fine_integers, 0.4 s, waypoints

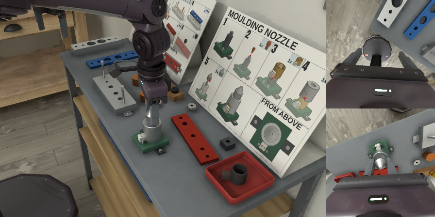R 192 -586 93, 0 0 -100, 66 75 0, 33. L 374 -31 129, 0 0 -100, 0 -100 0, 110. Base. Camera -350 -953 611, 68 42 -60, 53 -85 1
19157,-58612,9257,-11111,-29365,-3,3327,37393,-3149,12879,-31396,1,30,11000,0,0,0

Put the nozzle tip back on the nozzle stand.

19113,-58630,9264,-11089,-29366,-8,4427,37392,-3135,12878,-31406,1,16,11000,1,3,5
